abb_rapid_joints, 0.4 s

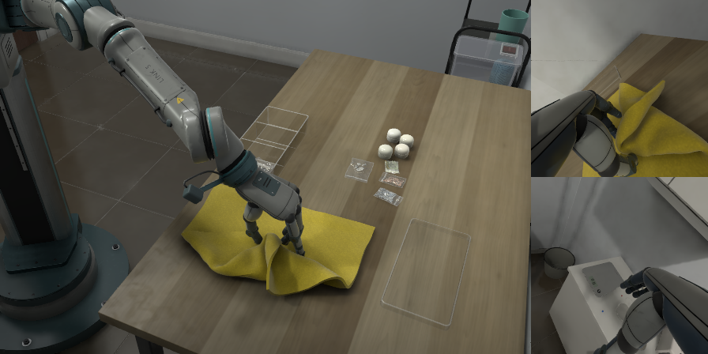R joints 154 18 65 87 84 99 -141, 499 0 354, 0 0 -100, 98 -17 0, 93, tips 15 -10 122, 21 103 119, 4 105 123, -13 105 119, -28 101 98. L joints 110 28 -14 37 -16 -43 56, 667 620 27, 1 10 -100, -54 -84 -9, 45, tips 15 -12 122, 21 -88 123, 4 -55 123, -13 -52 120, -28 -60 108. Torso joints 633. Camera 1244 466 658, -75 17 -63, 21 98 1
T_ROB_R: MoveAbsJ [153.6,17.9,65.5,87.1,83.6,99.2,-141.3], vmax, fine, tool0;
T_ROB_R: g_MoveTo 93.1;
T_ROB_R: Set_thumb [14.8,-9.7,122.0];
T_ROB_R: Set_index [21.3,103.4,119.1];
T_ROB_R: Set_middle [3.9,105.1,122.9];
T_ROB_R: Set_ring [-12.6,105.4,119.5];
T_ROB_R: Set_little [-28.4,101.5,98.4];
T_ROB_L: MoveAbsJ [109.6,27.8,-14.0,36.7,-16.4,-42.5,55.5], vmax, fine, tool0;
T_ROB_L: g_MoveTo 45.1;
T_ROB_L: Set_thumb [14.7,-11.7,122.0];
T_ROB_L: Set_index [21.1,-88.4,122.9];
T_ROB_L: Set_middle [3.9,-55.1,123.1];
T_ROB_L: Set_ring [-12.7,-52.0,119.8];
T_ROB_L: Set_little [-27.8,-60.3,107.7];
Set_torso [633.1];

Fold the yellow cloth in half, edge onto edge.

T_ROB_L: g_MoveTo 37.8;
T_ROB_L: Set_thumb [15.7,-18.6,121.0];
T_ROB_L: Set_index [21.1,-85.4,122.9];
T_ROB_L: Set_middle [3.9,-50.2,122.2];
T_ROB_L: Set_ring [-12.7,-54.7,119.9];
T_ROB_L: Set_little [-27.9,-60.9,107.6];
